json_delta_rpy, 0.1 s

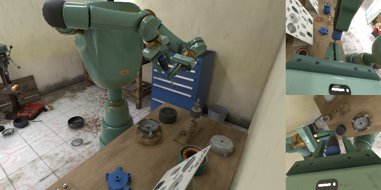R 437 43 443, -1 53 -85, 0 -85 -53, 56. L 439 83 384, 0 -82 -57, -100 0 0, 5. Base. Camera 971 -456 676, -72 52 -47, 58 82 1

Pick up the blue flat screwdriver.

{"right": {"position": {"x": 0.1, "y": 0.5, "z": -1.2}}, "left": {"grip": 0.00}}
